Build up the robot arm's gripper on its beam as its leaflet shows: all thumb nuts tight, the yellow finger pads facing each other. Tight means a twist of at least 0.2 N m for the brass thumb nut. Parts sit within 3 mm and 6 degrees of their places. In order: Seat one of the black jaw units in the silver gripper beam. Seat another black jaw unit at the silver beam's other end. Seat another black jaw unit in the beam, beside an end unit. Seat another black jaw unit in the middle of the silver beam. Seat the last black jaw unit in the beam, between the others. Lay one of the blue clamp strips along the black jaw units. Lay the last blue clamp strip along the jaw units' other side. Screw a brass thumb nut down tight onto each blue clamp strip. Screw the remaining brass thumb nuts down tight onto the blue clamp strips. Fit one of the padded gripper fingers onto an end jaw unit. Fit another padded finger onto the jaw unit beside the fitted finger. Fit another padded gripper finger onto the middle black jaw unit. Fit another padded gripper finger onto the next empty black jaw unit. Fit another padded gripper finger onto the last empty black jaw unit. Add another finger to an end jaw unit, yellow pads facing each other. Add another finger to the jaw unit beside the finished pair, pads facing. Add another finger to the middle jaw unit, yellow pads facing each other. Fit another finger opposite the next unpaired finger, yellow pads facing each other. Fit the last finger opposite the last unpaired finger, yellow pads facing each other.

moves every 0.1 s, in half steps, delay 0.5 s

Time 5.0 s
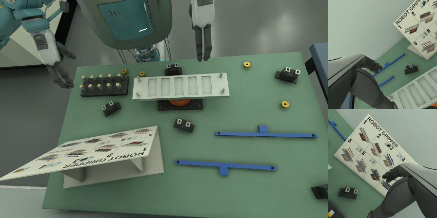C567 R401606330500600500510500400096t515488623i521606624m504606625e331586355 L509593336500600500490500599096t515512623i521394624m504394625e567571393

hold
R503492492500496500500t500506501i500494501m500494500
R510478478500488500500t500511501i500489501m500488500e497476499
R515476454500476500500t500511501i500488501m500488500e496474502
R520486430500466500500t500512500i500489500m500488500
R521500428499466498500t500504500i500498500m500499500
R519510439497476499500t500515500i500491500m500495500
R511510460497488499500t500504500i500497500m500495500
R505506482t500502500i500497500m500495500
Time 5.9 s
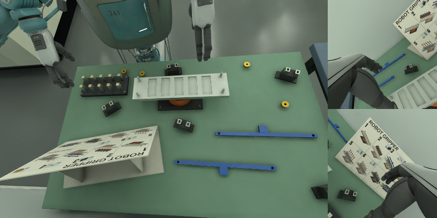C567 R403604327500600500516500401086t515496624i521596626m504597625e331585355 L509593336500600500490500599096t515512623i521394624m504394625e567571393

Rt500506500i500496500m500497500
Rt500499500i500500499m500499500
Ri500501500
Ri500502500
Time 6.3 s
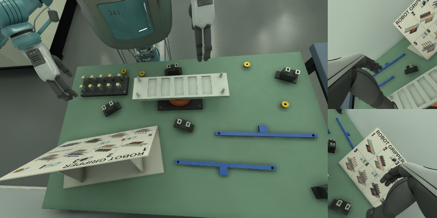C567 R407604313500600500535500406065t515509625i521587626m504590625e333585354 L509593336500600500490500599096t515512623i521394624m504394625e567571393

hold
hold
B500501499
B502508490
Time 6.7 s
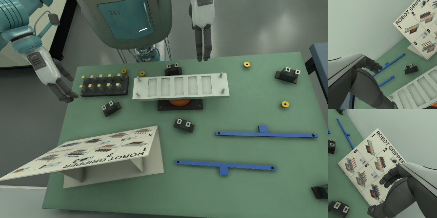C567 R407604312500600500536500407060t515511625i521584625m504586625e333585354 L509593336500600500490500599096t515512623i521394624m504394625e567571393

B506520475
B510533459
B513543446
B516550437
R500500500 B517553432
B517552433
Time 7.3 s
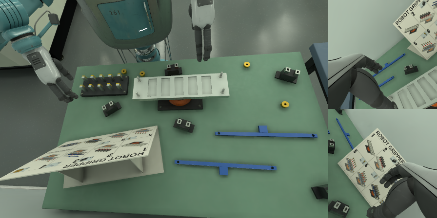C567 R407604313501600500535500406063t515508625i521586625m504586625e334585355 L509593335500600500491500600096t515512623i521394624m504394625e568571391

B515548439
B512541448
B509530461
B505517477
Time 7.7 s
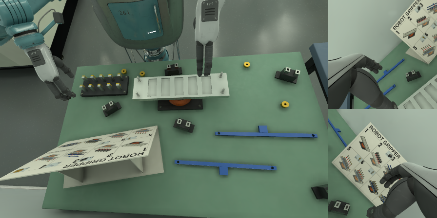C567 R406604315500600500520499402063t515508625i521586625m504586625e340585367 L510593322500600500506500600096t515512623i521394624m504394625e577571368

hold
hold
hold
hold
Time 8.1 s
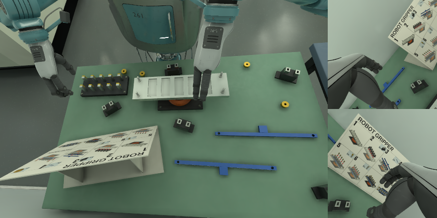C567 R405604317500600500502500400063t515508625i521586625m504586625e350585382 L509593305500600500525500597096t515512623i521394624m504394625e582571338

hold
hold
hold
R500504500e503512497 L500504500e495514493
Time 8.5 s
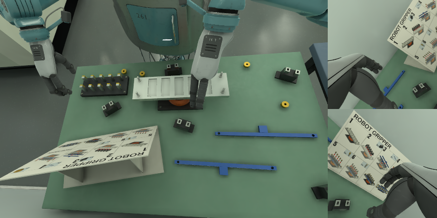C567 R404604318500600500497500400063t515508625i521586625m504586625e352585385 L507593301500600500529500596096t515512623i521394624m504394625e583571331

R499514498e511544484 L499512498e484548479
R499522498e516570476 L499522498e474576470
R499522498e519572474 L499522498e469578470
R500508500e517550479 Le472554477
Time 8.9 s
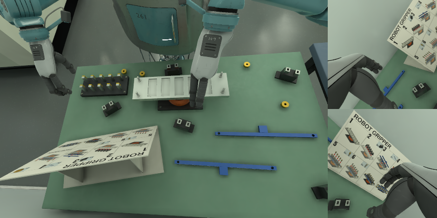C567 R404604318500600500498500400063t515508625i521586625m504586625e352585385 L507593301500600500528500596096t515512623i521394624m504394625e583571332

Re510522489 L502500504
R501498502
hold
hold
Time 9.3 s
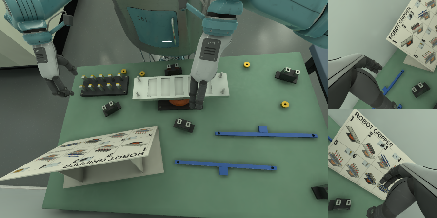C567 R404607318501600500498500400063t515508625i521586625m504586625e353593382 L507596301500600500528500596096t515512623i521394624m504394625e580580328

L516486491501496502500t500497501i500503501m500503500
L532474479500488504500t500492501i500508501m500509500
L557482462498474510500t500488501i500511501m500512500e541490534
L577500446498460514500t500488500i500512500m500512500
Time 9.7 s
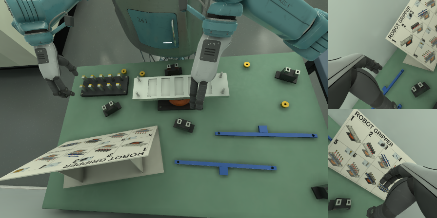C567 R404608318500600500498500400063t515508625i521586625m504586625e356600379 L507597301500600500528500596096t515512623i521394624m504394625e577587325

L594524437495446519500t500489500i500511500m500512500
L601542431493436523500t500496500i500503500m500502500
L604554433488432523500t500484500i500510500m500506500
L604560434487432521500t500498500i500499500m500501500
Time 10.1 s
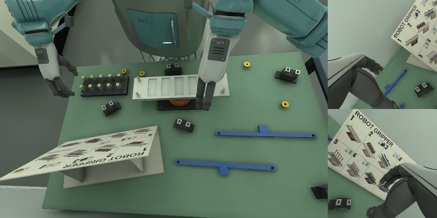C567 R404608318500600500498500400063t515508625i521586625m504586625e356600379 L512593299498600500523501597090t515506624i521401626m504400625e579586327

L602566438487432521500t500488500i500507500m500505500
L601568440485432520500t500504500i500499500m500501500
L601568442484434518500
L602570444483436516500
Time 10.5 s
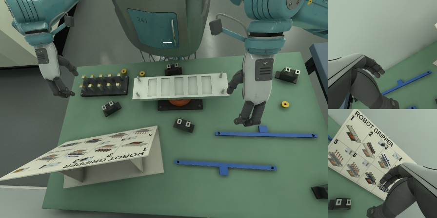C567 R404608318500600500498500400063t515508625i521586625m504586625e356600380 L531599285484599493482504598068t515495624i521412626m504411625e591587339

L601570447480434515500
L599572448480434513500
L599572448480434513500
L600572449479436512500t500501500
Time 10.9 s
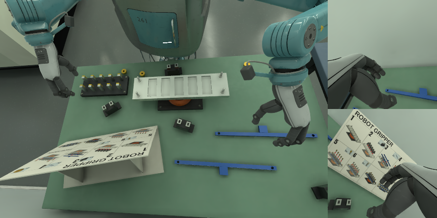C567 R404608318500600500498500400063t515508625i521586625m504586625e356600380 L552612272478594474438507578057t515488625i521416626m504415625e599586351

L601572451476436510500e473544464
L599570452477436508500e466546458
L595566454480444504500
L588562457484456503500
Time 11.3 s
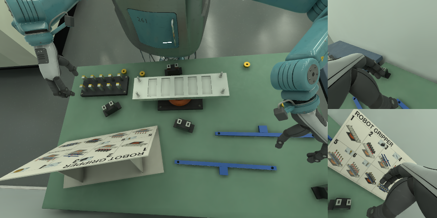C567 R404608318500600500498500400063t515508625i521586625m504586625e356600380 L574626260485587454409506541062t515491625i521415626m504414625e600588353

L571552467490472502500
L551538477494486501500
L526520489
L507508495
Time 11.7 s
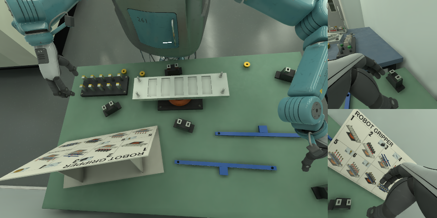C567 R404608318500600500497500400063t515508625i521586625m504586625e356600380 L596640249504579438400502496062t515492625i521415626m504414625e595596347

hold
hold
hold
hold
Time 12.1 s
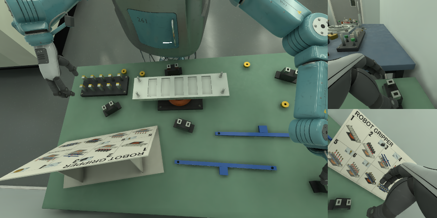C567 R404608318500600500498500400063t515508625i521586625m504586625e356600380 L610649243514575435402500479062t515492625i521415626m504414625e589604340

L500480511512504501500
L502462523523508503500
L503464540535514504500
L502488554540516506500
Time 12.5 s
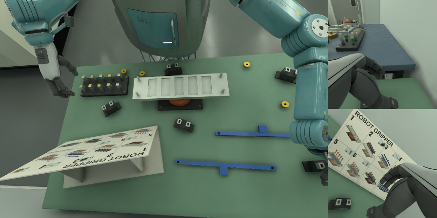C567 R404608318500600500498500400063t515508625i521586625m504586625e356600380 L610650243514574435402500479062t515492625i521415626m504414625e588604340

L500510550536514506500
L499524538527510506500
L498522521514506502500
hold
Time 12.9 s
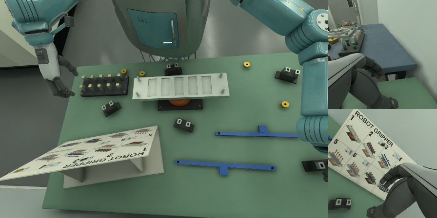C567 R404608318500600500498500400063t515508625i521586625m504586625e356600380 L610645246511581442402501483062t515492625i521415626m504414625e590602341

hold
hold
R486490502500506500500e491484508 L500514496502500499500
R469482503500514500500e482472519 L501528493
